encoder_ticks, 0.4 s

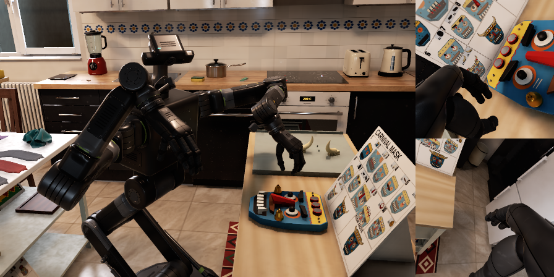R joints 89 67 -29 118 -96 115 -139, 379 -349 291, 0 0 -100, 100 0 0, 96, tips 15 -12 123, 21 106 124, 4 106 125, -13 107 122, -28 104 102. L joints 108 48 -96 124 61 -80 75, 464 144 99, 1 7 -100, -100 8 0, 28, tips 16 -25 125, 23 -68 126, 6 -68 125, -10 -41 65, -22 -40 59. Torso joints 219. Base. Camera 915 -985 651, -54 77 -34, 82 57 -3
3064,2807,1724,3393,958,3356,468,96,15,-12,123,21,106,124,4,106,125,-13,107,122,-28,104,102,3276,2589,955,3460,2745,1138,2896,28,16,-25,125,23,-68,126,6,-68,125,-10,-41,65,-22,-40,59,219,0,0,2048

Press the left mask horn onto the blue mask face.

3057,2810,1723,3394,956,3351,466,96,15,-12,123,21,106,124,4,106,125,-13,107,122,-28,104,102,3293,2895,944,3533,2804,1260,2564,28,15,-25,125,23,-68,126,6,-68,125,-10,-40,66,-21,-39,60,221,0,0,2048
